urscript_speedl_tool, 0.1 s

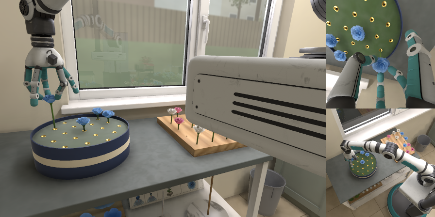R -366 141 609, 0 100 1, -98 0 22, 38, tips 0 -26 147, 90 -29 146, 16 22 147, -16 22 146, -89 -29 145. Base. Camera 347, 1 28 96, 100 -3 0

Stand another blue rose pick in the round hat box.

speedl(in_tool([0.006, -0.001, 0.028, 0.00, 0.00, 0.00]), a=5)
rq_move(217)
set_thumb([0.000, 0.000, 0.000])
set_index([0.000, 0.000, 0.000])
set_middle([0.000, 0.000, 0.000])
set_ring([0.000, 0.000, 0.000])
set_little([0.000, 0.000, 0.000])
set_base([0.000, 0.000, 0.00])
